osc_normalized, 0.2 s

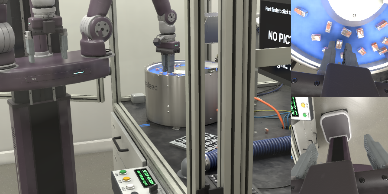R 336 -92 402, 0 0 -100, 0 -100 0, 94. L 55 511 232, 0 0 -100, 95 31 0, 19. Base. Camera 1789 -535 673, -85 46 -27, 48 88 -4

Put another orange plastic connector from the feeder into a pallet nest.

[0.000, 0.000, 0.000, 0.000, 0.000, 0.000, -1.00, 0.001, 0.006, 0.000, 0.000, 0.000, 0.000, 0.60, 0.000, 0.000, 0.000]
